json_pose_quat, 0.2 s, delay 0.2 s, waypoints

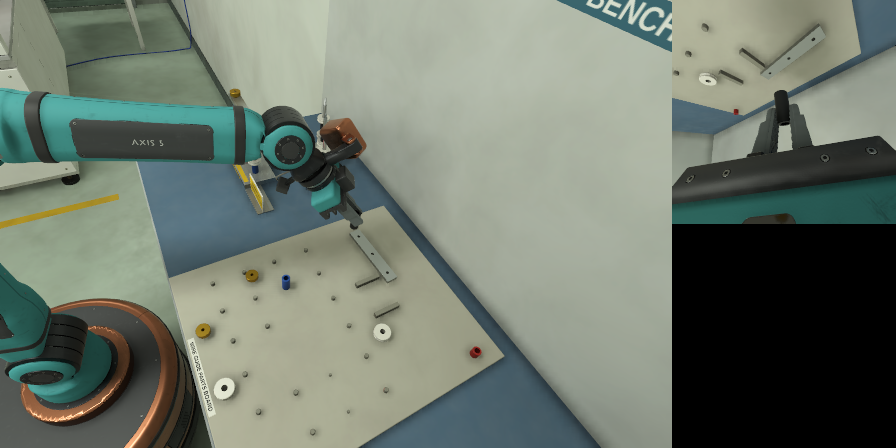R 688 -344 172, 48 -40 -78, 63 77 0, 16. Base. Camera 304 -654 701, 48 45 -75, 76 -64 10
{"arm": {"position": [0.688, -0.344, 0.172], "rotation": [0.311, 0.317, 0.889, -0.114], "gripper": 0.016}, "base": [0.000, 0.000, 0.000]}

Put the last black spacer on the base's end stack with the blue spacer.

{"arm": {"position": [0.761, -0.197, 0.222], "rotation": [0.315, 0.310, 0.890, -0.109], "gripper": 0.000}, "base": [0.000, 0.000, -0.001]}
